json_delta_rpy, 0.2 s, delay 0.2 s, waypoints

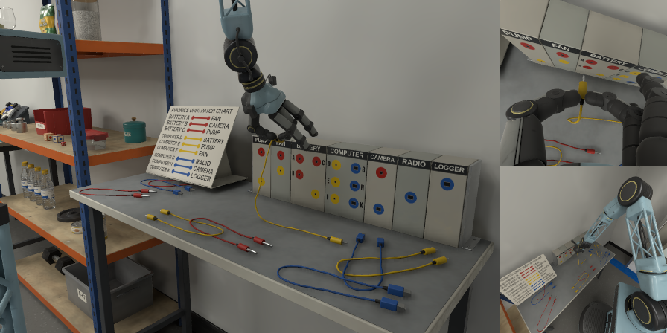R 606 -439 221, 47 -24 -85, -26 -96 13, 6, tips 0 -17 159, 30 94 176, 0 12 161, -30 94 177. Base. Camera -469 -713 412, 92 31 -24, 32 -95 -1

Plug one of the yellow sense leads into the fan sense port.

{"arm": {"position": {"x": 34.8, "y": 34.1, "z": -80.3}, "rotation": {"roll": -2.6, "pitch": -11.4, "yaw": -9.2}, "grip": 0.00, "thumb": {"thumb_x": 0.0, "thumb_y": 20.7, "thumb_z": -14.2}, "index": {"index_x": 0.0, "index_y": -0.2, "index_z": -0.2}, "middle": {"middle_x": 0.0, "middle_y": -32.1, "middle_z": -25.1}, "ring": {"ring_x": 0.0, "ring_y": -1.6, "ring_z": 0.9}}, "base": {"forward": 0.3, "left": 0.0, "turn_left": 0.0}}
